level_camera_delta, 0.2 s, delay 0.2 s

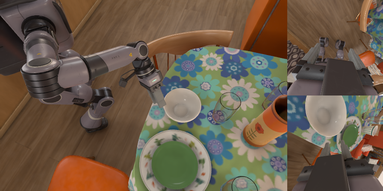R 1 651 332, 31 82 -48, 45 -57 -68, 36. L -185 504 877, 0 100 0, 40 0 -92, 94. Camera 775, -8 87 48, 100 9 0

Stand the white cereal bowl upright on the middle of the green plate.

R535507573524500516500 L500500500
